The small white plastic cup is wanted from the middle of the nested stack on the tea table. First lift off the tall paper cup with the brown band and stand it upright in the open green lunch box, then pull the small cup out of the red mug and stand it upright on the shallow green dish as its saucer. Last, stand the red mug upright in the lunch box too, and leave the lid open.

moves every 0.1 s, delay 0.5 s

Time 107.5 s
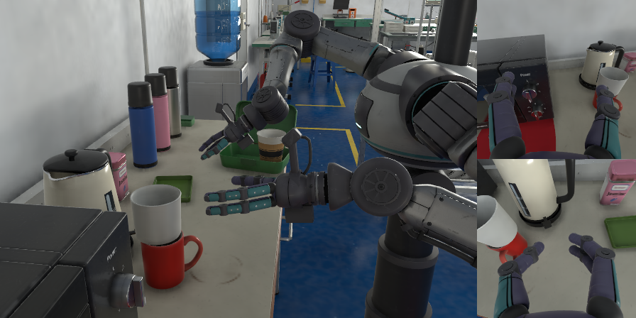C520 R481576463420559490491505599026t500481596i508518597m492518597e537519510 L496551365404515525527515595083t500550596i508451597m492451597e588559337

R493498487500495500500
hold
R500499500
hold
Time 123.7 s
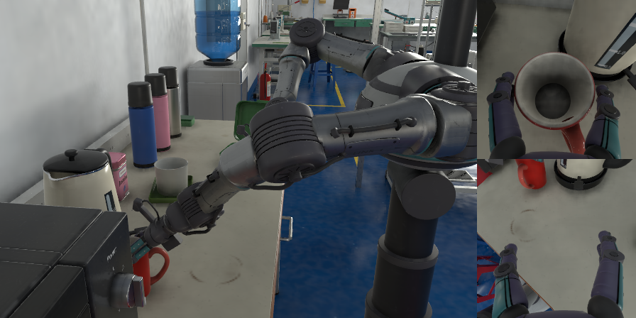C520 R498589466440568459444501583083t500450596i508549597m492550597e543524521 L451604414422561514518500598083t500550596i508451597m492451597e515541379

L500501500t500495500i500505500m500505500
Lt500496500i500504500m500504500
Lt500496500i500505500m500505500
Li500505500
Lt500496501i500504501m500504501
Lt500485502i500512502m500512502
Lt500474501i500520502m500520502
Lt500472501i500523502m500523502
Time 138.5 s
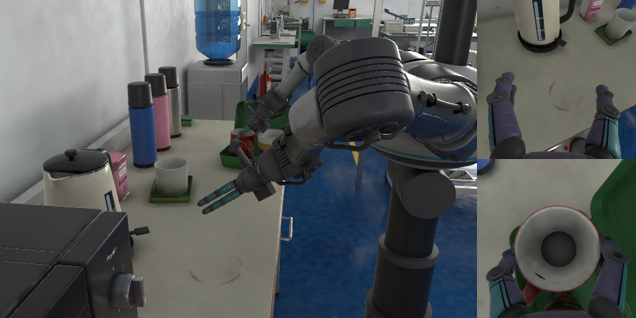C520 R504603578445575536555500583076t500457596i508544597m492544597e558533535 L493578417434561543555500584083t500550596i508451597m492451597e530519354

R502497499t500498500
R505491497i500501500
R508485495
R511477493
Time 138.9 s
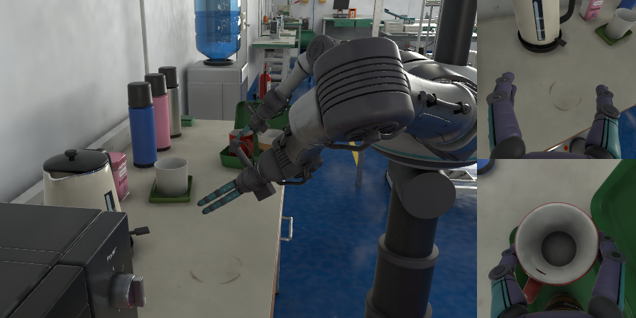C520 R504603578445575536555500583079t500455596i508546597m492545597e558533535 L493578417434561543555500584083t500550596i508451597m492451597e530519354

R514471491
R514466490
R514464490
R513464491
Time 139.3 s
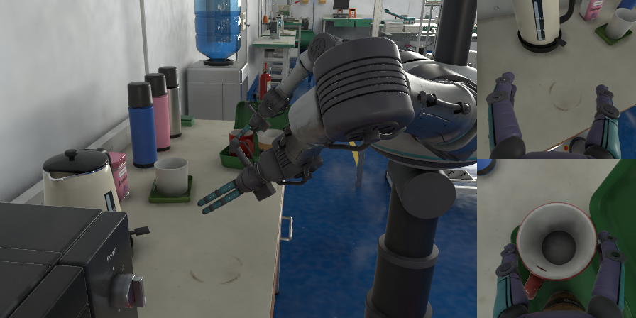C520 R506600577445575536555500583083t500450596i508549597m492549597e561529536 L493578417434561543555500584083t500550596i508451597m492451597e530519354

R512468493
R509476496
R505485497500501500500
hold
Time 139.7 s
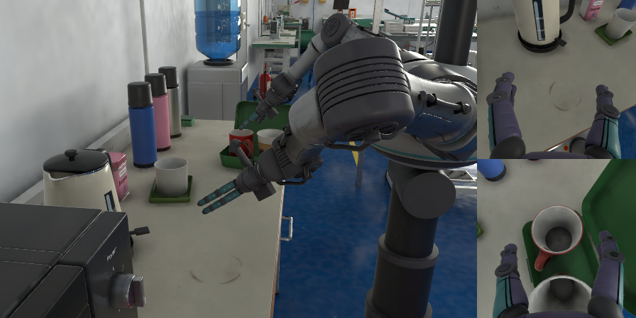C520 R510589574445575536555500583083t500450596i508550597m492549597e568519536 L493578417434561543555500584083t500550596i508451597m492451597e530519354

R500498500
hold
R500500500
hold
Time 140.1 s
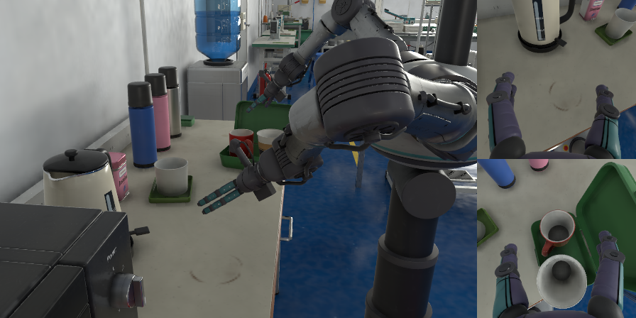C520 R516576571445575536555500583083t500450596i508550597m492549597e572506531 L493578417434561543555500584083t500550596i508451597m492451597e530519354

hold
hold
hold
hold
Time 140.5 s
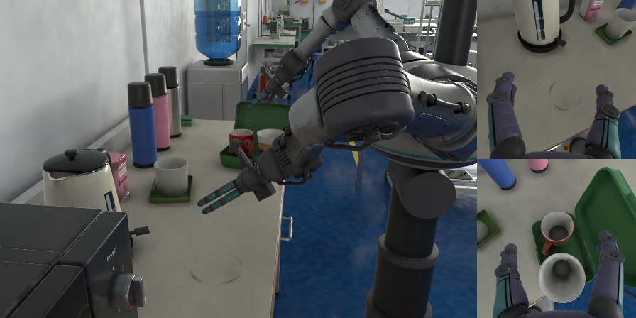C520 R516574570445575537556500583083t500450596i508550597m492549597e572504530 L493578417434561543555500584083t500550596i508451597m492451597e530519354

hold
hold
hold
hold
